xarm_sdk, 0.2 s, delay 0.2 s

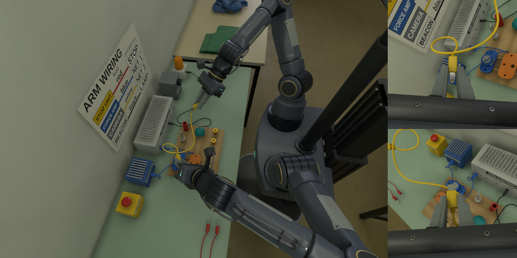R 441 11 323, 45 55 -70, 66 -74 -16, 15. L 451 261 313, 69 -48 -54, -71 -31 -64, 13. Base. Camera 288 509 982, 19 -49 -85, -97 -22 -8
right.set_servo_cartesian([441.5, 11.0, 322.9, -167.4, -44.0, 33.0])
right.set_gripper_position(114)
left.set_servo_cartesian([451.1, 260.7, 313.1, -130.4, -33.4, -99.3])
left.set_gripper_position(100)
base.move(0.0, 0.0, 0.0)

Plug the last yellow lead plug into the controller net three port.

right.set_servo_cartesian([447.5, -102.2, 318.3, -169.9, -43.9, 26.2])
right.set_gripper_position(0)
left.set_servo_cartesian([435.8, 143.9, 319.7, -123.5, -30.8, -114.9])
left.set_gripper_position(0)
base.move(0.0, 0.1, 0.0)
